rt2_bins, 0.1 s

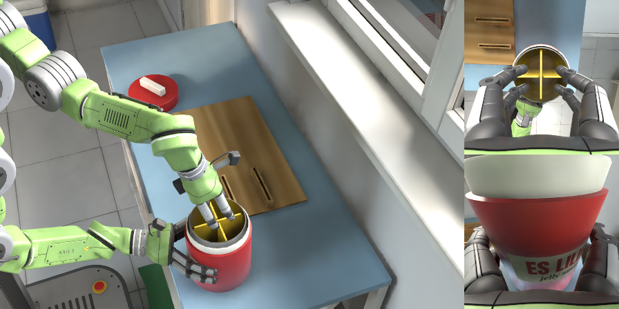R 430 -244 86, 92 -36 -11, -37 -93 0, 126, tips 19 -80 143, 18 75 145, -18 74 146, -18 -79 143. L 445 -248 227, 30 -1 -95, -4 -100 0, 44, tips 18 30 147, 18 -30 147, -18 -30 147, -18 30 147. Base. Camera 213 -939 1169, 25 64 -73, 93 -37 -1

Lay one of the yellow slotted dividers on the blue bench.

0 128 128 128 128 128 128 4 128 128 128 128 128 128 128 128 128 128 128 128 130 128 121 128 128 126 173 128 125 128 128 130 128 128 131 128 128 125 128 128 128 128
